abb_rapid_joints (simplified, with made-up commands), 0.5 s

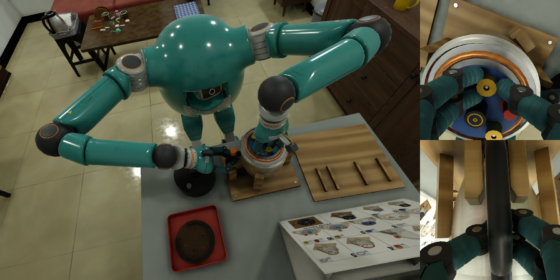R joints 109 69 -85 123 115 -22 -120, 430 36 130, 1 84 -54, -100 1 0, 0, tips 0 3 144, 12 11 147, -12 4 145. L joints 136 65 -84 107 -66 95 -2, 458 134 219, -2 6 -100, 29 -96 -6, 12, tips 0 15 146, 12 -14 147, -12 -14 147. Torso joints 375. Base. Camera 745 -34 784, -54 1 -84, 19 97 -11
T_ROB_R: MoveAbsJ [109.5,69.3,-85.4,123.1,114.7,-21.8,-120.0], v10, fine, tool0;
T_ROB_R: g_MoveTo 0.0;
T_ROB_R: Set_thumb [0.0,2.6,143.7];
T_ROB_R: Set_index [11.5,10.8,147.4];
T_ROB_R: Set_middle [-11.5,4.2,144.9];
T_ROB_L: MoveAbsJ [136.0,65.1,-83.9,106.6,-65.7,94.7,-2.5], v10, fine, tool0;
T_ROB_L: g_MoveTo 11.7;
T_ROB_L: Set_thumb [0.0,14.6,145.9];
T_ROB_L: Set_index [11.5,-14.2,147.2];
T_ROB_L: Set_middle [-11.5,-14.3,147.2];
Set_torso [375.3];
Set_base [0.0,0.0,0.0];

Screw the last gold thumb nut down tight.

T_ROB_R: MoveAbsJ [109.0,69.9,-84.8,123.1,115.5,-22.3,-120.9], v10, fine, tool0;
T_ROB_R: Set_thumb [0.0,6.2,142.2];
T_ROB_R: Set_index [11.5,5.0,145.2];
T_ROB_R: Set_middle [-11.5,-4.9,140.3];
T_ROB_L: MoveAbsJ [135.9,65.0,-84.1,106.7,-65.8,94.6,-2.4], v10, fine, tool0;
T_ROB_L: g_MoveTo 0.0;
T_ROB_L: Set_thumb [0.0,-6.0,135.7];
T_ROB_L: Set_index [11.5,2.8,140.1];
T_ROB_L: Set_middle [-11.5,2.9,140.0];
